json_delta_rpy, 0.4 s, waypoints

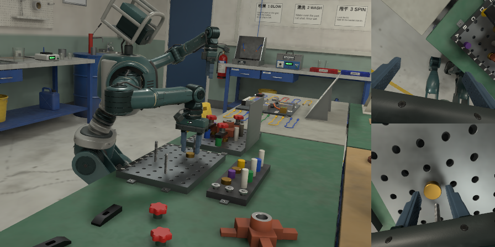R 289 -370 51, 0 0 -100, -88 48 0, 44. L 425 225 264, 0 0 -100, 0 -100 0, 110. Base. Camera 139 -1678 467, 9 97 -24, 99 -8 7

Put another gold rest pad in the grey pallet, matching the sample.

{"right": {"position": {"x": 5.4, "y": -5.2, "z": 25.7}, "rotation": {"roll": 0.0, "pitch": 0.1, "yaw": 0.0}}, "left": {"position": {"x": 0.0, "y": -0.1, "z": -0.1}}, "base": {"forward": 0.1, "left": 0.1, "turn_left": 0.0}}
